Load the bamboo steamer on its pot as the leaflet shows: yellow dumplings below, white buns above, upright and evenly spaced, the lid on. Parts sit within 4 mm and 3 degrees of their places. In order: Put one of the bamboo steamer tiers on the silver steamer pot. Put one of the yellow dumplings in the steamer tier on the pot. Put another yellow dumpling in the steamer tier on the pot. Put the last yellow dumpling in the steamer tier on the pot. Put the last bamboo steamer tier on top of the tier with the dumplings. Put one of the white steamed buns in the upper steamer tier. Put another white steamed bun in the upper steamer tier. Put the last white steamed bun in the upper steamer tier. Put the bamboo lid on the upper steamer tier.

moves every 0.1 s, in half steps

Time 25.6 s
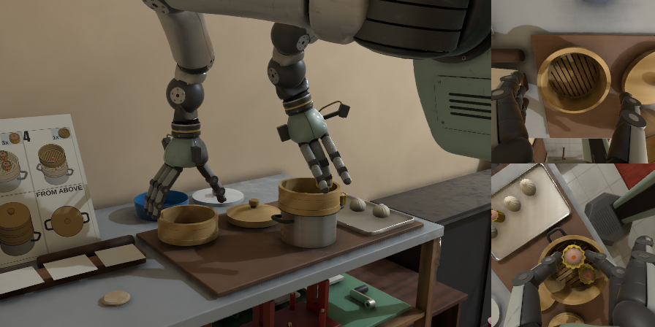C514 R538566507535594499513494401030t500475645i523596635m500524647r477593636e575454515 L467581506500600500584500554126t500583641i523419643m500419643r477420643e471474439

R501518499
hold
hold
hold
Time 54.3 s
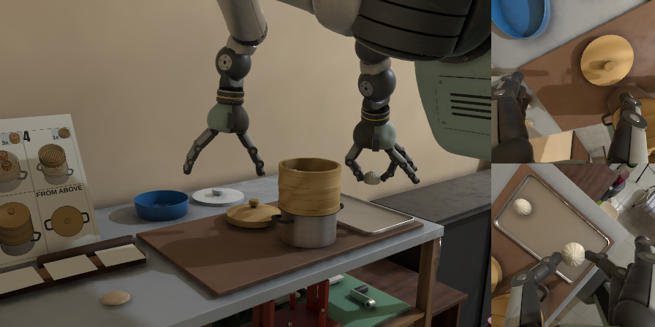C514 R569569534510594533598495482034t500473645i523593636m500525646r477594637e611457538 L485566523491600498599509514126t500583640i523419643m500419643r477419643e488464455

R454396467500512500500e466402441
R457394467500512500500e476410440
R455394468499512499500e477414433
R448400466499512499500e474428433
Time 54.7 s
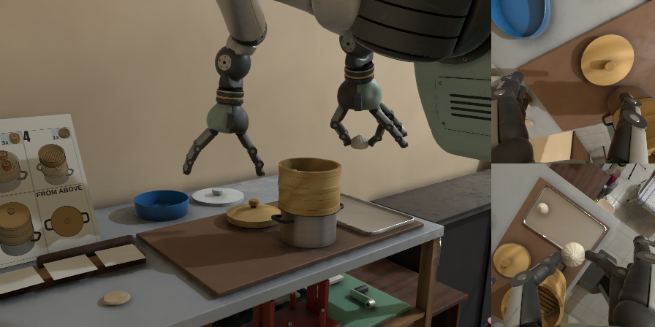C514 R559546527514594532596495473034t500474645i523593637m500525646r477593637e605436525 L485566523491600498599509514126t500583640i523419643m500419643r477419643e488464455

R438410465500512500500e466436424
R423440455500512500500e443462427
R412472449500512500500e421496438
R419522450500510500500
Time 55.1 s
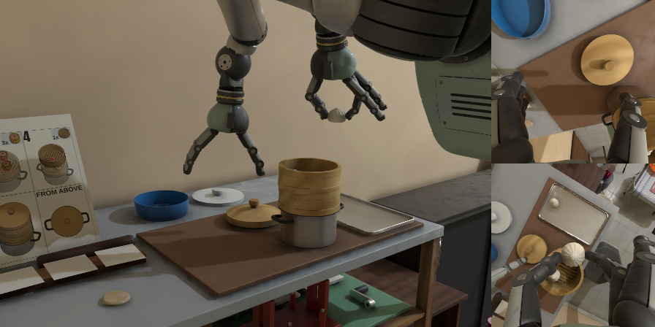C514 R543533518517594530593495465034t500474645i523593637m500525646r477593637e594427510 L485566523491600498599509514126t500583640i523419643m500419643r477419643e488464455

R436562462500506500500
R469588480
R496592493
R506578497
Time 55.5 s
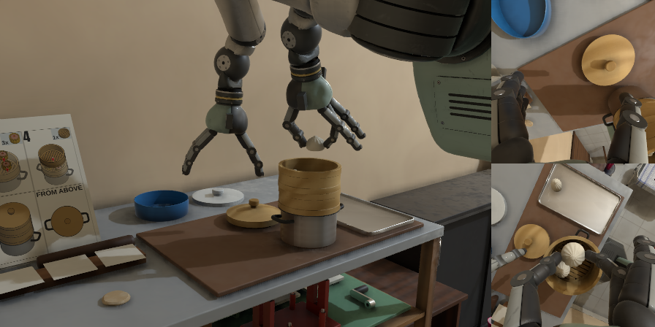C514 R533550512518594530592494462034t500474645i523593637m500525646r477593637e580439508 L484566523491600498599509514126t500583640i523419643m500419643r477419643e488464455

R504554501e484544518
R503528500
hold
R501498499
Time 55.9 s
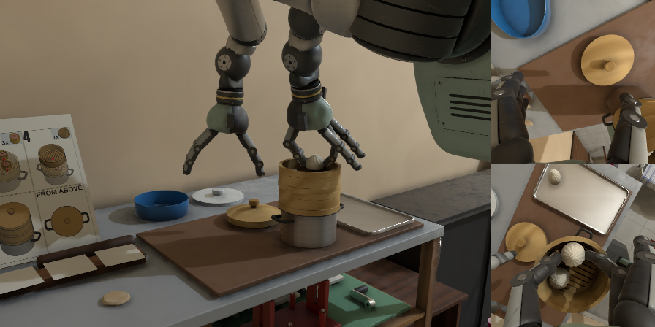C514 R534557513518594530592495462034t500474645i523593637m500525646r477593637e577445510 L485566523491600499599509514126t500583640i523419643m500419643r477419643e488464455

hold
R501500499
R501512499
R500522497
R500524497
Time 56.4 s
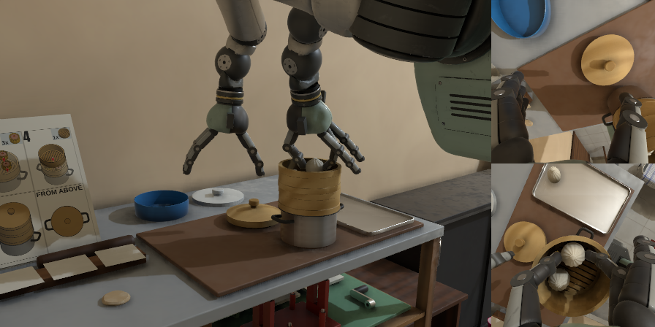C514 R533560512518594530592494462034t500474645i523593637m500525646r477593637e576447511 L485566523491600499599509514126t500583640i523419643m500419643r477419643e488464455

R500520500
R501514499
R501506499
R501502499
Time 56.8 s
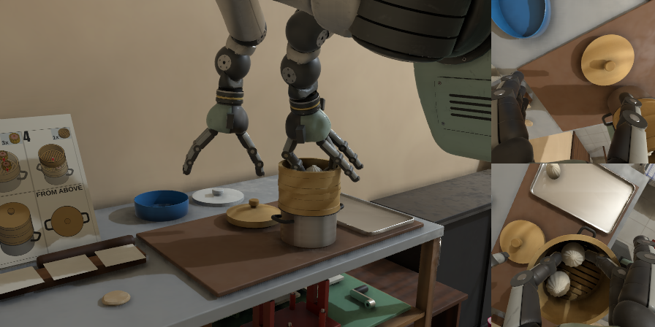C514 R533563512518594530592495462034t500474645i523593637m500525646r477593637e575449511 L485566523491600498599509514126t500583640i523419643m500419643r477419643e488464455

hold
hold
hold
hold
Rt500502500m500496500 L506494500500488500500t500498501i500503501m500502501r500501501
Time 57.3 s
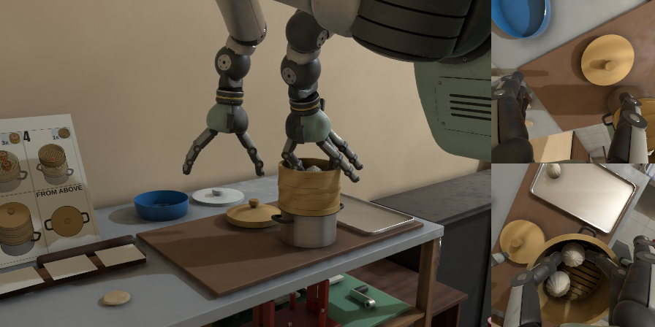C514 R533563512518594530592495462034t500474645i523593637m500525646r477593637e575449511 L485566523491600499599509514126t500583640i523419643m500419643r477419643e488464455

Rt500501500m500499500 L510492502500474500500t500494503i500506503m500506503r500505503
Rt500499500m500501500 L514498503500456500500t500491504i500510503m500509504r500508504
L517506506500440500500t500489504i500511503m500511503r500511503
Rt500498500 L520510509500430500500i500510502m500510502r500512502
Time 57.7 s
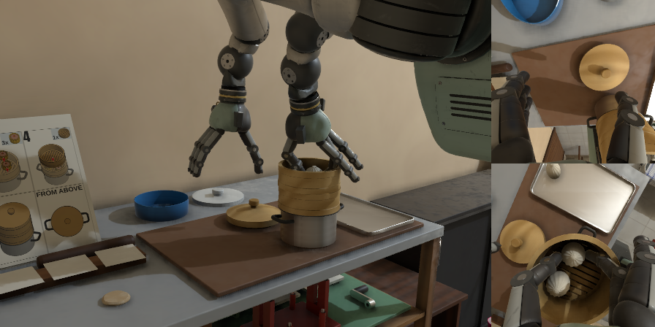C514 R533563512518594530592495462035t500473645i523593637m500526647r477593637e575449511 L487565524492600496592509538126t500578643i523426646m500425645r477424646e490467457

Rm500501500 L518510510500424500500i500509501m500510501r500511501
R501496499 L515512507500424500500t500496500i500510500m500510500r500510500
R500492497 L515512507500424500500t500496500i500511500m500510500r500510500e524524522
R501474496 L515512507500424500500t500493500i500511500m500511500r500511500e525518520
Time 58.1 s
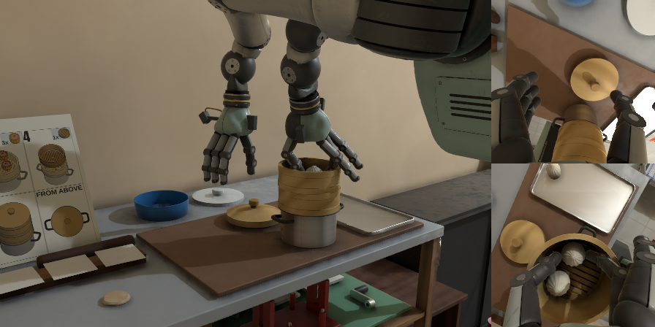C514 R533563512518594530592495462037t500472645i523593637m500527647r477593637e575449511 L490569526496600492552509585113t500570645i523440647m500440647r477440647e493473461

R503454494i500501500r500501500 L517510506500424500500t500491500i500511500m500511500r500511500e522518517
R505434511t500499500i500505496r500505496 L517510506499424501500t500489500i500511500m500512500r500511500e522522517
R509426536500498500500i500507495r500506495 L517510509500424500500t500490500i500511500m500512500r500511500e520516515
R520450570500494500500r500507494 L517512509500424500500t500490500i500511500m500512500r500511500e518520513
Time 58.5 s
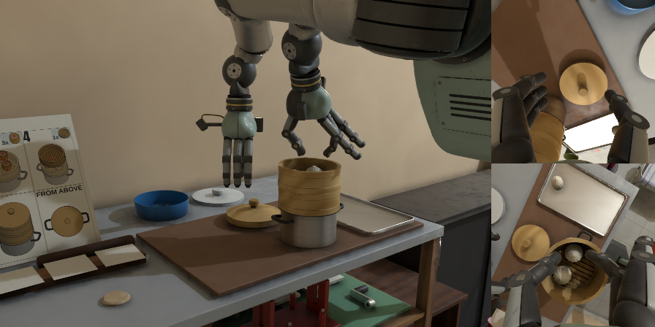C514 R534550516517594530593495463038t500471645i523595635m500527647r477595636e581441511 L494571528501600491497509600089t500559645i523453647m500453647r477453647e497476464

R528484598500492500500i500508493r500508493 L515512510501422501500t500490500i500511500m500512500r500511500e514520509
R529516608500492500500i500504497 L517514509500422500500t500490500i500512500m500512500r500511500e507522507
R526540602500492500500i500504496r500504496 L515512507500424500500t500489500i500511500m500511500r500512500e503520506
R522560590500492500500r500504497e520558556 L515512505500424500500t500489500i500505500m500505500r500505500e504516504
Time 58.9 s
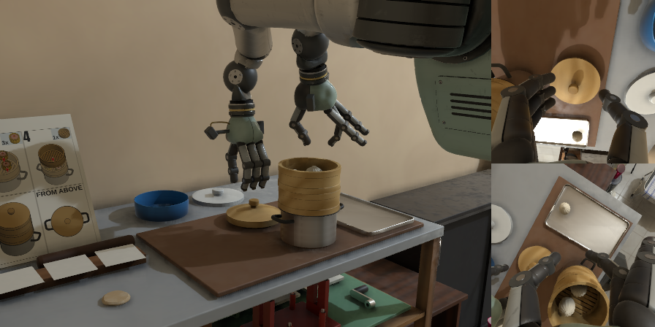C514 R539551535516594531595495468038t500471645i523601631m500527647r477600632e589441519 L497574531505600493448509585069t500551645i523464647m500464647r477464647e498479465

R520576581501490501500i500502498e523586567 L517512503500424500500t500489500i500505500m500505500r500505500
R520582578501490501500e521590560 L517510503500428500500t500490500e497516500
R521584580503492500500r500501499e517588550 L517510503500434500500t500490500m500502500e496514499
R520582578503492500500e518586541 L511514500500450500500t500499499m500502499r500502499
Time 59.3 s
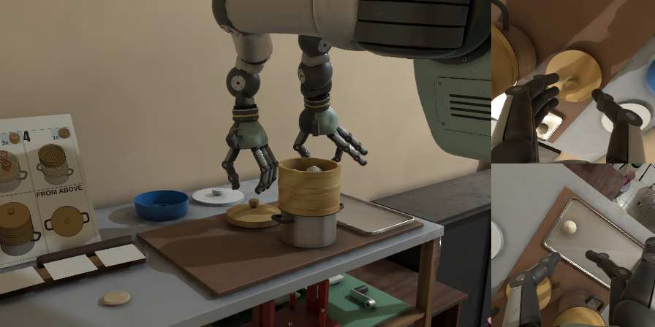C514 R544570556514594532597494475038t500471645i523603629m500527647r477603629e594459532 L500577533508600497409509540050t500538646i523470647m500470647r477470647e496482464

R517574570501492501500e521586536 L507518499500468500500t500498499i500502499r500502499
R512560550501494501500e518580527 L504514496500484500500t500497500i500500499m500500499r500501500
R507544527e510562516 Lt500495500m500499500
R503522509 Lt500495500i500499500
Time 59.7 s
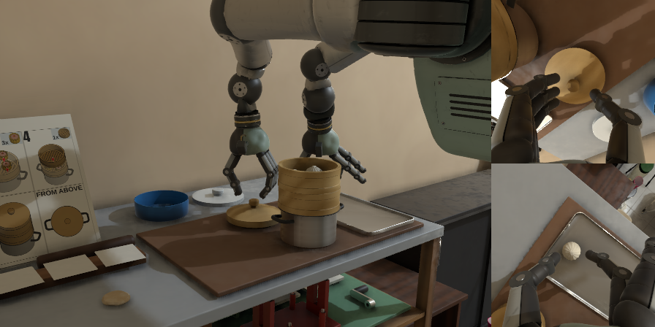C514 R546584568512594532598495479038t500471645i523603629m500527647r477603629e599475538 L501580533508600498404509526046t500535645i523471646m500471646r477471647e496484463

R501506499 Lt500498500i500501501m500501501r500501500
Lt500498499i500501500m500501500
L501498496t500499500i500499500m500499500r500500499
Lt500498500i500499500m500499500r500499500
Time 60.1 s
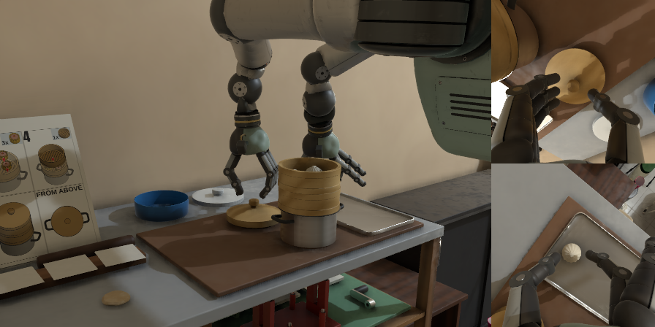C514 R546585568512594533598495479038t500471645i523603629m500527647r477603629e599476538 L501580533509600498404509526043t500532645i523471646m500471646r477472647e496484463

Li500499500
hold
L501498496
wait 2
R499506496t500496500m500504500 L501498496
R497516494t500495500m500505500
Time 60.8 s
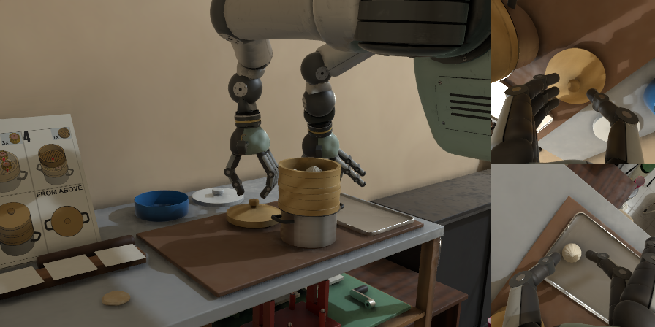C514 R546585568512594533598495479039t500471645i523603629m500528647r477603629e599476538 L501580533509600498404509526043t500531645i523470646m500470646r477470647e496484463

R497528494e490534498
R497534494500498500500e496546501
R501530496
R503520497
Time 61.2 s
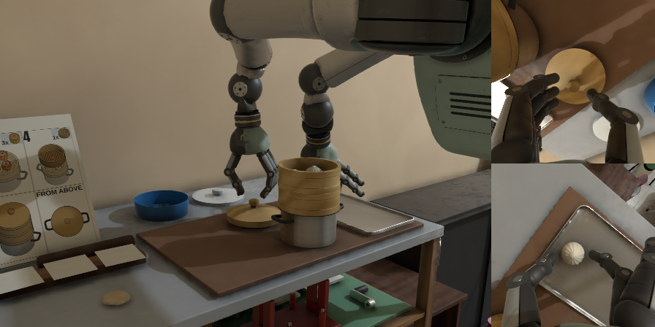C514 R546592567512594532598495480047t500467645i523603629m500532647r477603629e598483538 L501580533509600498404509526043t500531645i523470646m500470646r477470647e496484463

R501508499
hold
R500498497
hold
Rt500502500m500498500 L499496496
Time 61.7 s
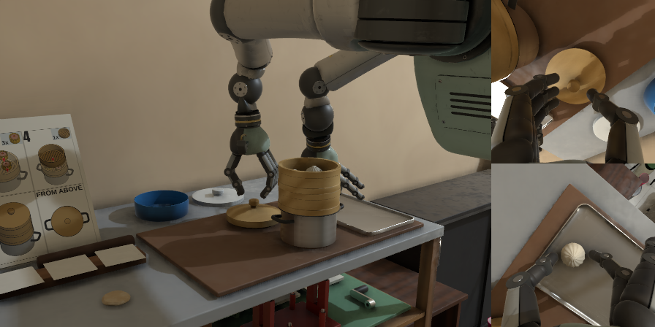C514 R546593567512594533598495480048t500467645i523603629m500532647r477603629e598484538 L501580533509600498404509526043t500531645i523470646m500470646r477470647e496484463

Rt500505500m500495500 L489486488
Rt500508500m500491500 L473474481
Rt500511500m500489500 L454466469e466470477
Rt500503500i500498502m500495499r500498502 L440462461e462464470
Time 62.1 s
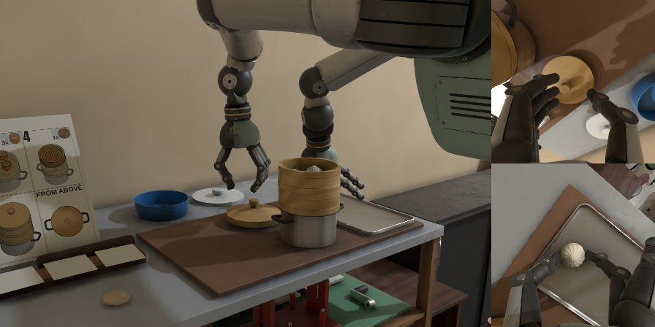C514 R546594567512594533598495480034t500473645i523603629m500525647r477603629e598484538 L494575529508600498404509526043t500531645i523470646m500470646r477470647e491480460

Rt500502500i500495504m500497499r500496504 L443468464
Rt500501499i500494505m500496498r500495504 L458476474
Rt500504499i500495504m500494499 L480488485
Ri500495504m500495499r500498502
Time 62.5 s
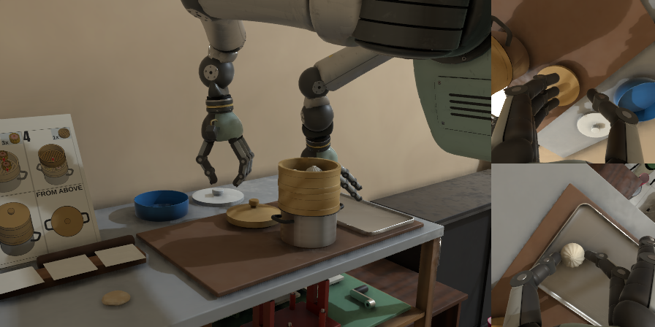C514 R546593567512594533598495480034t500472645i523597634m500525646r477597633e598484538 L486571524509600498404509526043t500531645i523470646m500470646r477470647e485476455

Ri500496503r500496503 L503498497
hold
Rr500498501
Ri500499501r500498501
R501496499
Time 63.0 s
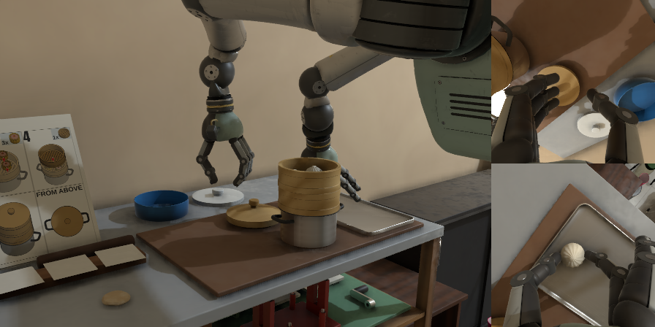C514 R546593567512594533598495480034t500473645i523594636m500525647r477594636e598484538 L486571524509600498404509526043t500531645i523470646m500470646r477470647e485476455

R501490499500502500500
R500474497500504500500
R497456491500510500500
R495432477500532500500
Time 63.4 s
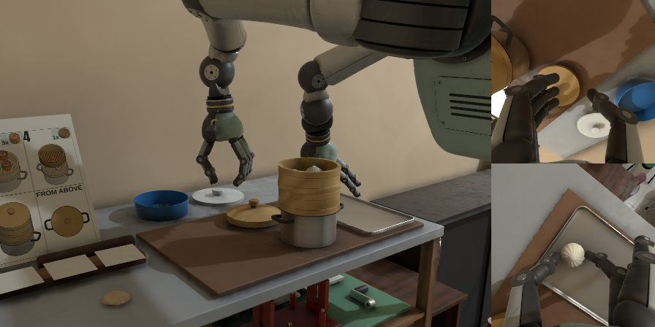C514 R545588567513594532597495476034t500473645i523593637m500525647r477593636e598481538 L486571525509600498404509526043t500531645i523470646m500470646r477470647e485476455

R492418463500554500500e464460477
R490408455500568500500e447440462
R487400452499576499500e440428449
R490396449499578499500e443424444
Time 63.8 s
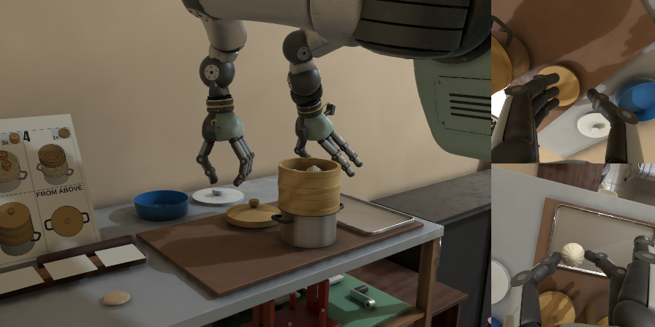C514 R543570558526594523576495435034t500473645i523593637m500525647r477593636e590468532 L486571524509600498404509526043t500531645i523470646m500470646r477470647e485476455

R491398447501578499500e453428443
R493410443501578499500e460438444
R491426436499578499500e466450447
R489456422497578500500e475462457
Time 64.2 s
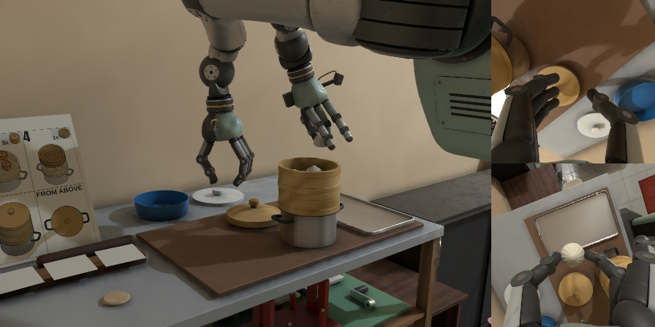C514 R541551546534594505527495404034t500473645i523593637m500525647r477593636e583453521 L486571524509600498404509526043t500531645i523470646m500470646r477470647e485476455

R486480408500578500500e486474471
R489492399499578499500e502486493
R491496398497576500500e517496514
R489498397499578501500e528508529
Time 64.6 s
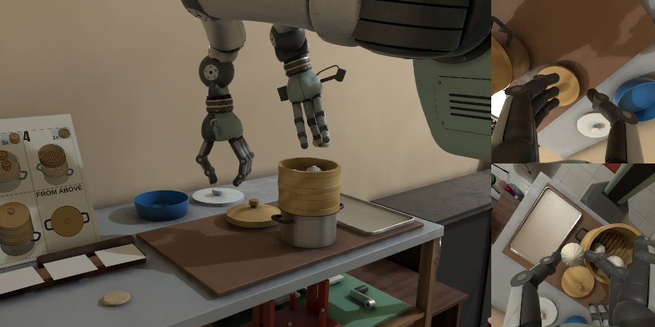C514 R538548525531594486470495405034t500473645i523593637m500525647r477593636e584448519 L486571524509600498404509526043t500531645i523470646m500470646r477470647e485476455

R488502395499578501500e533518537
R491512401497572500500e535534545
R495526411499564501500
R498540443499540501500
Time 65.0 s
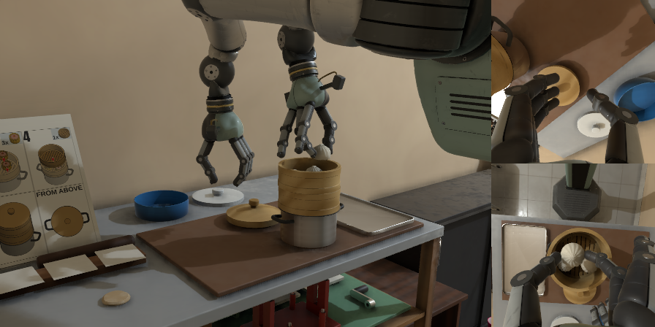C514 R535551504520594472426496433034t500473645i523593637m500525647r477593636e592455528 L486570524509600498404509526043t500531645i523470646m500470646r477470647e485476455

R500544477499516501500
R502528493499504501500
R503510497
hold
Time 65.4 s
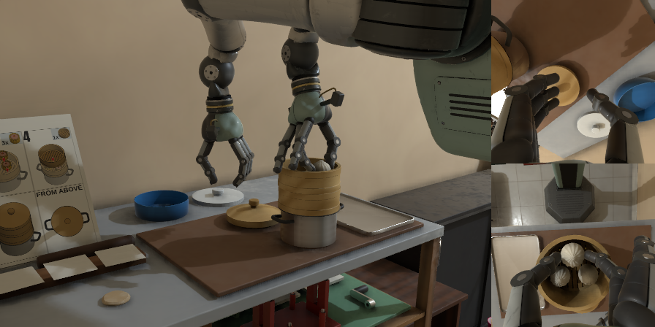C514 R535557501517594470421495439034t500473645i523593637m500525647r477593636e592460531 L486571524509600498404509526043t500531645i523470646m500470646r477470647e485476455

hold
hold
R500514500
R496526501
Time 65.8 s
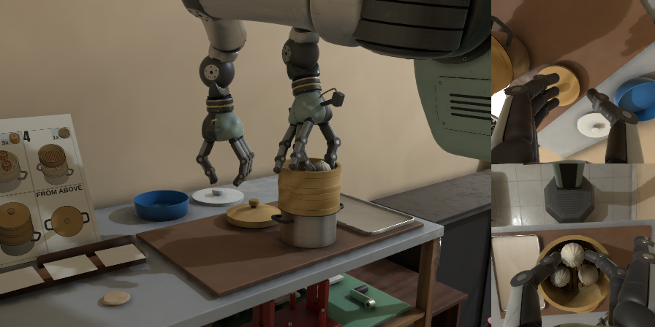C514 R535558501517594470421495439034t500473645i523593637m500525647r477593636e592461531 L486570524509600498404509526043t500531645i523470646m500470646r477470647e485476455

R497528500
R500522497
R503514497
R503506497
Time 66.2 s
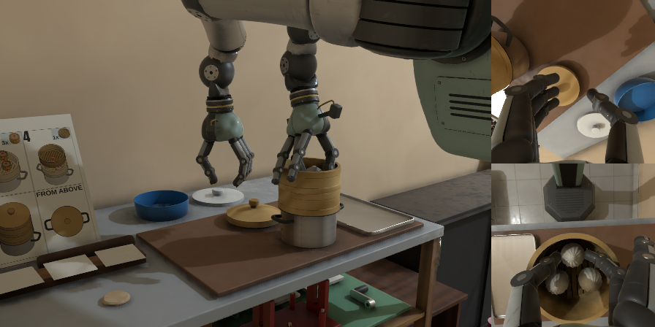C514 R534563501517594470421495439034t500473645i523593637m500525647r477593636e591464531 L486571524509600498404509526043t500531645i523470646m500470646r477470647e485476455

hold
hold
hold
Rt500503499m500497499 L518504507
Rt500501500m500499500 L535512519
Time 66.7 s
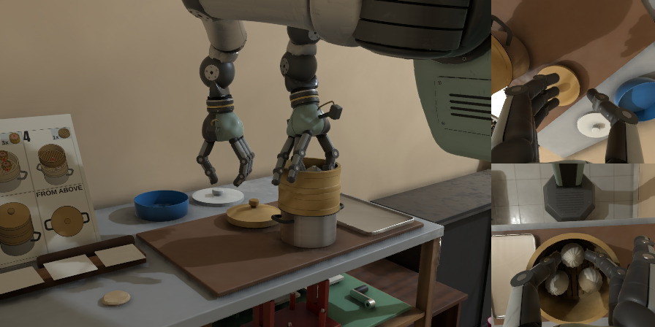C514 R534563501517594470421495439034t500473645i523593637m500525647r477593636e591464531 L487571525509600498404509526043t500531645i523470646m500470646r477470647e485476455

Rt500499500m500501500 L553524529
L563532534
Rt500498500m500501500 L556536529
L535534519
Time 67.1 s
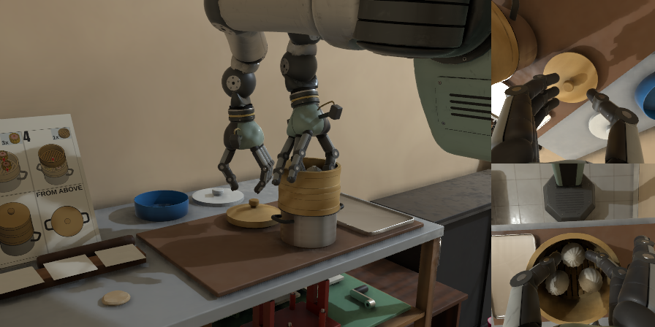C514 R534563501517594470421495439036t500472645i523593637m500527647r477593636e591464531 L499578532509600497404509526043t500531645i523470646m500470646r477470647e494481463

R500498497 L518520507
R500492497
R499474499t500499500
R501454501i500503497r500503498
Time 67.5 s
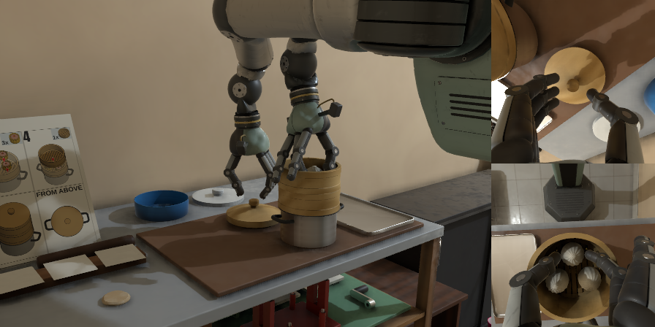C514 R534561501517594470421495439038t500471645i523593637m500527647r477593636e591463531 L501580533509600498404509526043t500531645i523470646m500470646r477470647e497484464

R513428510506498503500i500506495r500506495e520450495
R526408525511494506500i500507494r500507494e541430497
R552414539513490507500i500507495r500506495e566432506
R577434551514490509500e587444516
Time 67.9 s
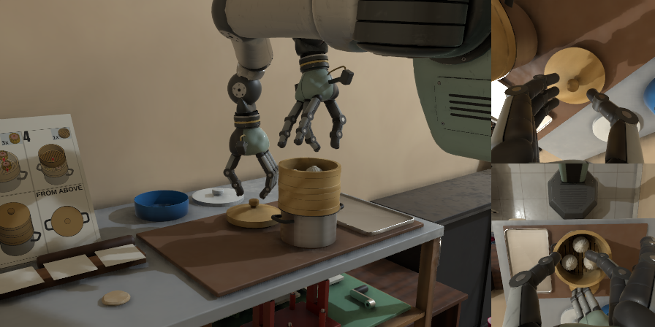C514 R540544507514596477424496435038t500471645i523600631m500527647r477599631e601450531 L501580533509600498404509526043t500531645i523470646m500470646r477470647e497484464

R592466561515490510500
R596492568515490510500i500501499r500502499
R598506570514490509500
R595506567514490509500e606498515
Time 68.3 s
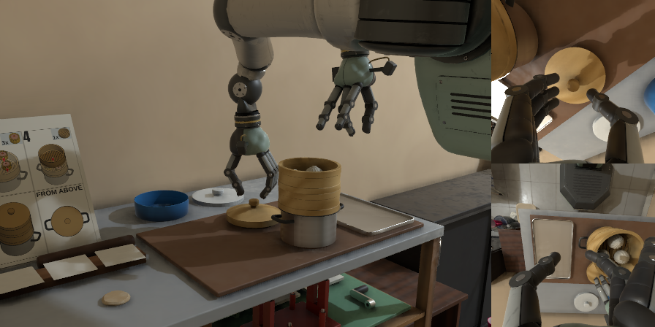C514 R560541521507599489429497429038t500471645i523602630m500527647r477603629e625446537 L501580533509600498404509526043t500531645i523470646m500470646r477470647e497484464

R594500563514490509500e609500506
R587494555514490509500e603506501
R569496542510492507500e582510499
R548500529507496504500
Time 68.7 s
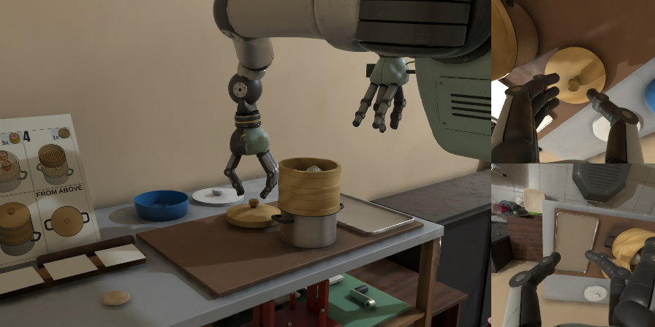C514 R578541534501600498435499424038t500471645i523603629m500527647r477603629e648447537 L501580533508600498404509526043t500531645i523470646m500470646r477470647e497483464

R524500513504498501500
hold
R497498497
hold
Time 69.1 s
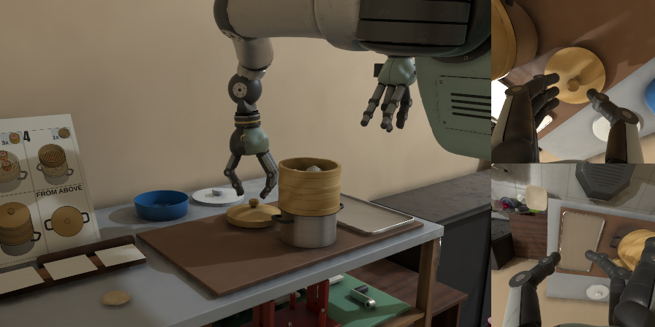C514 R582541536500600499435499424038t500471645i523603629m500527647r477603629e652447537 L501580533509600498404509526043t500531645i523470646m500470646r477470647e497484464

hold
hold
L500504497
L497512497
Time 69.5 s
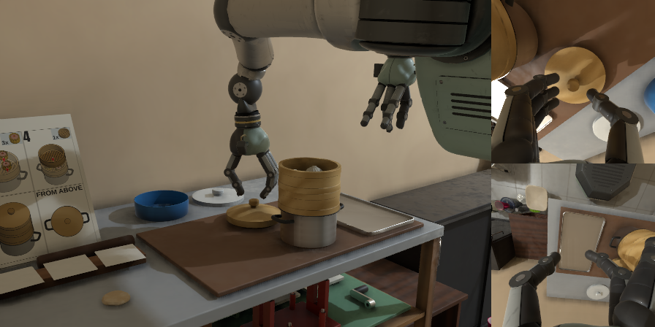C514 R582541536500600499435499424038t500471645i523603629m500527647r477603629e652447537 L501581534508600498404509526043t500531645i523470646m500470646r477470647e497484464

L499520496
L500524494
L502524493
L501516496
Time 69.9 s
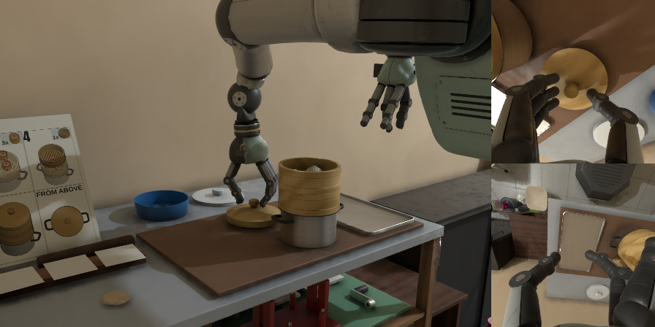C514 R581541536500600499435500424038t500471645i523603629m500527647r477603629e652447537 L501586533509600498404509526043t500531645i523470646m500470646r477470647e498487465

hold
L501500496
hold
hold
hold
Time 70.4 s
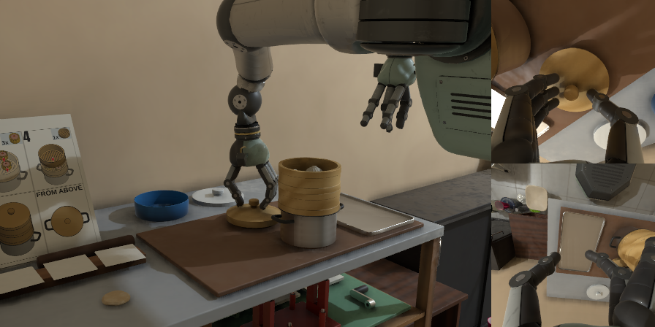C514 R581541536500600499435500424038t500471645i523603629m500527647r477603629e652447537 L501587533508600498404509526043t500531645i523470646m500470646r477470647e498488465

Lt500498500i500501500m500501500r500502500
Lt500495500i500505500m500505500r500505500
Lt500491500i500508500m500508500r500509500
Lt500489500i500511500m500511500r500511500
Lt500489500i500512500m500512500r500511500
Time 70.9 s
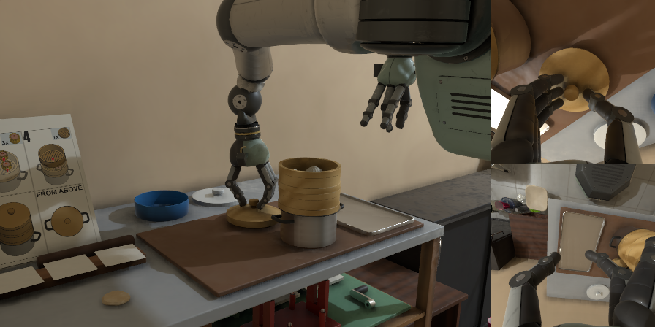C514 R581541536500600499435499424038t500471645i523603629m500527647r477603629e652447537 L501587533508600498404509526027t500523645i523479647m500478647r477479647e498488465

Lt500495498i500503499m500503499r500503499
Lt500487496i500506498m500507498r500507498
Lt500481491i500508496m500510496r500509496
L500496497t500480491i500510497m500512496r500510496
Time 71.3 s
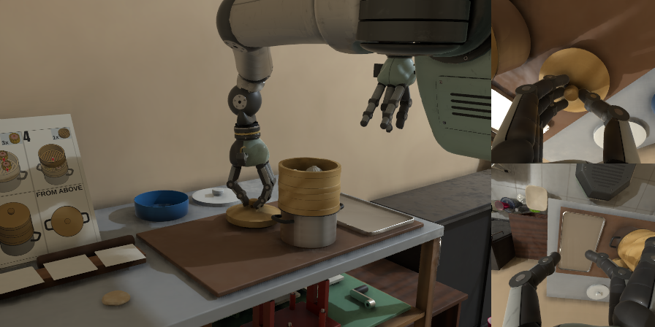C514 R581541536500600499435499424038t500471645i523603629m500527647r477603629e652447537 L501587533509600498404509526018t500515643i523487644m500480646r477488644e498488465

L500478497t500483493m500514496r500508498
L501456496t500486494m500517495
L501428496t500488495i500503500m500521493
L501408496t500490496
